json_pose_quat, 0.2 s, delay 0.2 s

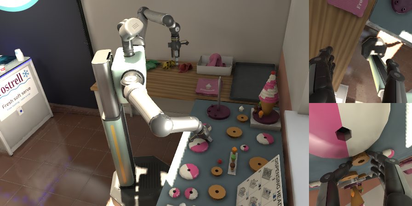R 487 -206 809, 38 49 -78, -52 81 26, 44, tips 0 -28 145, 23 26 149, 0 33 146, -23 33 146. L 347 320 1108, 0 0 -100, 0 -100 0, 126, tips 0 76 145, 23 -74 147, 0 -74 147, -23 -74 147. Base. Camera 255 -1429 1902, -5 83 -55, 100 0 -10
{"right": {"position": [0.487, -0.206, 0.809], "rotation": [0.258, -0.225, 0.917, 0.205], "gripper": 0.044, "thumb": [0.000, -0.028, 0.145], "index": [0.023, 0.026, 0.149], "middle": [0.000, 0.033, 0.146], "ring": [-0.023, 0.033, 0.146]}, "left": {"position": [0.347, 0.320, 1.108], "rotation": [0.000, 1.000, -0.001, -0.002], "gripper": 0.126, "thumb": [0.000, 0.076, 0.145], "index": [0.023, -0.074, 0.147], "middle": [0.000, -0.074, 0.147], "ring": [-0.023, -0.074, 0.147]}, "base": [0.000, 0.000, 0.000]}

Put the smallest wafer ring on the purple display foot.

{"right": {"gripper": 0.028, "thumb": [0.000, -0.018, 0.144], "index": [0.023, 0.013, 0.148], "middle": [0.000, 0.034, 0.146], "ring": [-0.023, 0.034, 0.146]}}
